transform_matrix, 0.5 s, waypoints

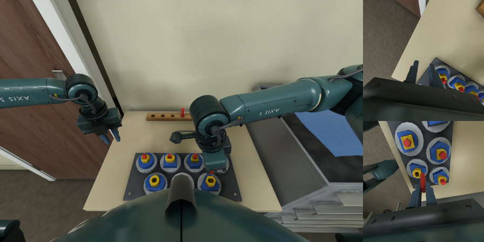R 300 -95 134, 1 -21 -98, 100 3 0, 12. L 404 249 119, 0 0 -100, 31 -95 0, 26. Base. Head 0 46. Camera 110 0 515, 70 0 -72, 0 -100 0
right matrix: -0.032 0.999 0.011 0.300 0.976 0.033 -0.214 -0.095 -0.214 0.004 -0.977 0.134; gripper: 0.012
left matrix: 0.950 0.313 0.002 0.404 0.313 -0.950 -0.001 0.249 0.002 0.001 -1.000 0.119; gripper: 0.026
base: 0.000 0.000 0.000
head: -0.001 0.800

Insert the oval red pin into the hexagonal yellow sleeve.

right matrix: 0.001 1.000 -0.002 0.283 0.977 -0.001 -0.214 -0.096 -0.214 -0.002 -0.977 0.124; gripper: 0.000
left matrix: 0.950 0.313 0.002 0.404 0.313 -0.950 0.000 0.249 0.002 0.001 -1.000 0.119
